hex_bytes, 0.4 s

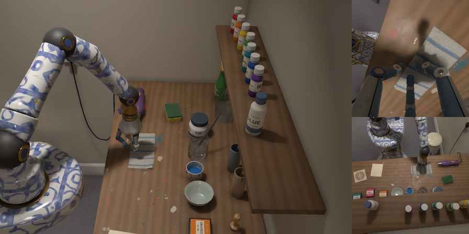R -139 1072 1048, -1 100 -1, 100 1 1, 23, tips 0 -20 146, 17 10 147, -16 10 146. Camera 1865, 3 66 75, 100 -4 0

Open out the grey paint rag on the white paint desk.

80280083A800800800D5C800800800800800800800800800
